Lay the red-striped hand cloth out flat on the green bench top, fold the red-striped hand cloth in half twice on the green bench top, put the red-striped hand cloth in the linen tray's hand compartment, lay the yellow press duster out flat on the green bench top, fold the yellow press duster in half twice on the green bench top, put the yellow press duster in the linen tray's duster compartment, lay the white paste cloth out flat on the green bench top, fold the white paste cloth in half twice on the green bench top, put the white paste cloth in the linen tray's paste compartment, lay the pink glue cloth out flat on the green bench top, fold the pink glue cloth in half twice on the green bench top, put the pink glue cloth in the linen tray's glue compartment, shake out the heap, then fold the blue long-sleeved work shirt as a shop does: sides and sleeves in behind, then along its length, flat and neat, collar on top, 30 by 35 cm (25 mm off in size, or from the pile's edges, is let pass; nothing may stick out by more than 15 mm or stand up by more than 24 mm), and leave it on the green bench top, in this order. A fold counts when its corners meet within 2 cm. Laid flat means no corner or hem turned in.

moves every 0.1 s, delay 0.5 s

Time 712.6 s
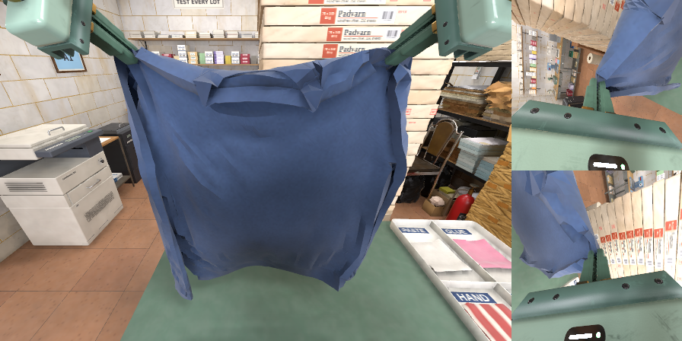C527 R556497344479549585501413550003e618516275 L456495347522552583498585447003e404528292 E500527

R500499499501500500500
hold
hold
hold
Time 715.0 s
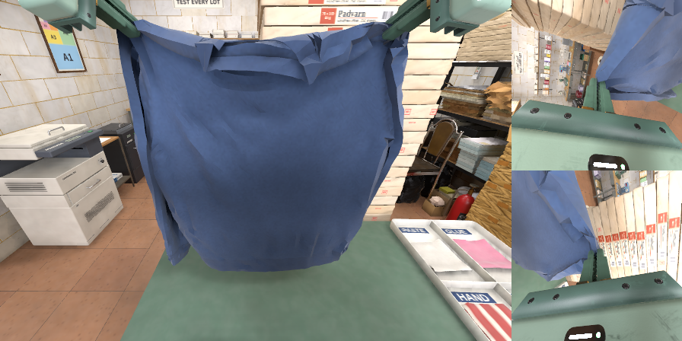C527 R557490349479542588501410543003e616515277 L456488351522545586498589454003e409528295 E500527

hold
hold
hold
hold
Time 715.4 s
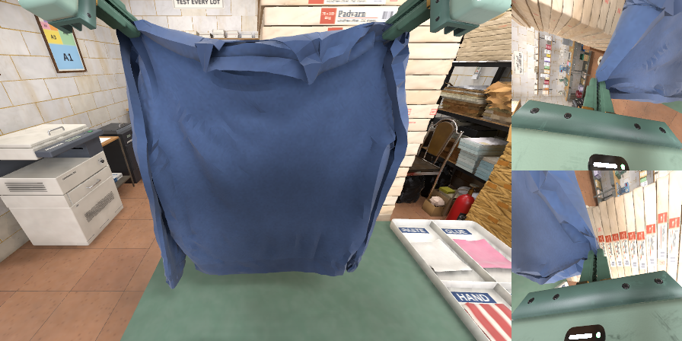C527 R557490349479542588501410543003e616515277 L456488351522545586498589454003e409528295 E500527

hold
hold
hold
hold
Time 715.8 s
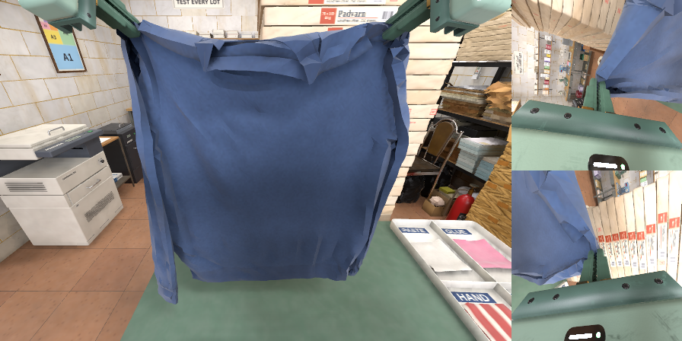C527 R557490349479542588501410543003e616515277 L456488351522545586498589454003e409528295 E500527

hold
hold
hold
hold
